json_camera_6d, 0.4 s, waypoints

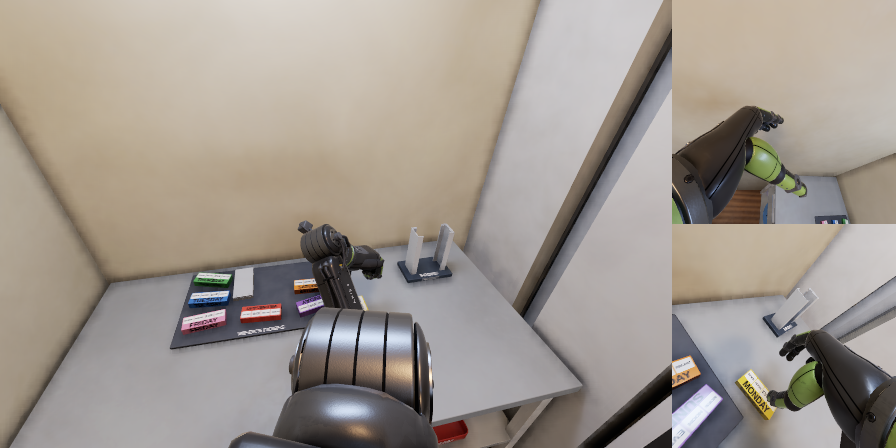R 66 140 740, 10 78 61, 80 -43 42, 58, tips 15 10 124, 24 83 125, 7 83 125, -10 40 66, -21 39 60. L -414 -51 -100, -29 8 95, 90 -32 30, 96, tips 15 12 123, 21 -106 124, 4 -106 125, -13 -107 122, -28 -104 102. Base. Head -79 33. Camera 1448, 0 -83 -55
{"right": {"position": [0.066, 0.140, 0.740], "rotation": [-0.593, -0.445, 0.671, 0.798, -0.433, 0.419], "gripper": 0.058, "thumb": [0.015, 0.010, 0.124], "index": [0.024, 0.083, 0.125], "middle": [0.007, 0.083, 0.125], "ring": [-0.010, 0.040, 0.066], "little": [-0.021, 0.039, 0.060]}, "left": {"position": [-0.414, -0.051, -0.100], "rotation": [-0.324, -0.946, -0.024, 0.899, -0.316, 0.302], "gripper": 0.096, "thumb": [0.015, 0.012, 0.123], "index": [0.021, -0.106, 0.124], "middle": [0.004, -0.106, 0.125], "ring": [-0.013, -0.107, 0.122], "little": [-0.028, -0.104, 0.102]}, "base": [0.000, 0.000, 0.000], "head": [-1.379, 0.583]}

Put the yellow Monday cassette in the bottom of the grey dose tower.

{"right": {"position": [0.066, 0.205, 0.783], "rotation": [-0.263, -0.528, 0.808, 0.957, -0.246, 0.151], "gripper": 0.059, "thumb": [0.015, 0.010, 0.124], "index": [0.024, 0.084, 0.125], "middle": [0.007, 0.082, 0.125], "ring": [-0.010, 0.040, 0.066], "little": [-0.021, 0.039, 0.060]}, "left": {"position": [-0.414, -0.051, -0.099], "rotation": [-0.324, -0.946, -0.024, 0.899, -0.316, 0.302], "gripper": 0.096, "thumb": [0.015, 0.012, 0.123], "index": [0.021, -0.106, 0.124], "middle": [0.004, -0.106, 0.125], "ring": [-0.013, -0.107, 0.122], "little": [-0.028, -0.104, 0.102]}, "base": [0.000, 0.000, 0.000], "head": [-1.378, 0.583]}
